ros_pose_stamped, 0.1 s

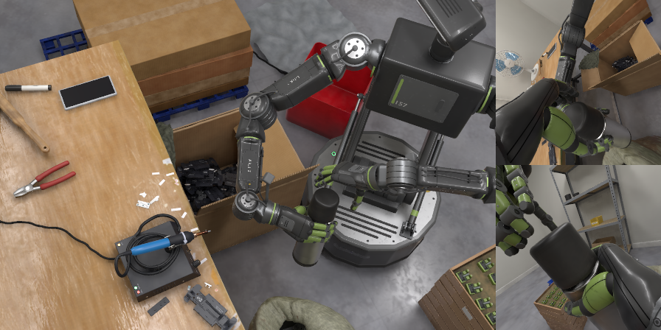R 478 -136 810, -61 69 -40, 60 73 34, 53, tips 10 6 125, 20 77 124, 5 73 126, -12 76 122, -28 87 110. L 452 -129 915, 26 -13 -96, 42 91 -1, 89, tips 15 5 124, 21 -99 125, 4 -99 125, -13 -99 122, -27 -95 107. Camera 1244 -156 2335, -48 -13 -87, -36 93 5
right_pose: {position: {x: 0.4782, y: -0.1363, z: 0.8103}, orientation: {x: -0.194, y: -0.814, z: -0.315, w: 0.448}}
right_gripper: {position: 0.0534}
right_thumb: {thumb_x: 0.0105, thumb_y: 0.0064, thumb_z: 0.1246}
right_index: {index_x: 0.0196, index_y: 0.0772, index_z: 0.1241}
right_middle: {middle_x: 0.0049, middle_y: 0.0725, middle_z: 0.1261}
right_ring: {ring_x: -0.0124, ring_y: 0.0755, ring_z: 0.1222}
right_little: {little_x: -0.0276, little_y: 0.0869, little_z: 0.1099}
left_pose: {position: {x: 0.4515, y: -0.1289, z: 0.9148}, orientation: {x: 0.212, y: 0.966, z: -0.035, w: 0.145}}
left_gripper: {position: 0.0885}
left_thumb: {thumb_x: 0.0149, thumb_y: 0.0049, thumb_z: 0.1240}
left_index: {index_x: 0.0209, index_y: -0.0985, index_z: 0.1254}
left_middle: {middle_x: 0.0037, middle_y: -0.0988, middle_z: 0.1248}
left_ring: {ring_x: -0.0125, ring_y: -0.0990, ring_z: 0.1217}
left_little: {little_x: -0.0274, little_y: -0.0955, little_z: 0.1067}

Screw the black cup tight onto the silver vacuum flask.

right_pose: {position: {x: 0.4782, y: -0.1364, z: 0.8114}, orientation: {x: -0.194, y: -0.816, z: -0.313, w: 0.445}}
right_gripper: {position: 0.0382}
right_thumb: {thumb_x: 0.0145, thumb_y: 0.0384, thumb_z: 0.1226}
right_index: {index_x: 0.0200, index_y: 0.0582, index_z: 0.1217}
right_middle: {middle_x: 0.0047, middle_y: 0.0621, middle_z: 0.1223}
right_ring: {ring_x: -0.0124, ring_y: 0.0695, ring_z: 0.1204}
right_little: {little_x: -0.0278, little_y: 0.0881, little_z: 0.1099}
left_pose: {position: {x: 0.4518, y: -0.1295, z: 0.9154}, orientation: {x: 0.212, y: 0.966, z: -0.033, w: 0.145}}
left_gripper: {position: 0.0886}
left_thumb: {thumb_x: 0.0147, thumb_y: 0.0049, thumb_z: 0.1240}
left_index: {index_x: 0.0210, index_y: -0.0980, index_z: 0.1255}
left_ring: {ring_x: -0.0126, ring_y: -0.0992, ring_z: 0.1217}
left_little: {little_x: -0.0277, little_y: -0.0983, little_z: 0.1055}
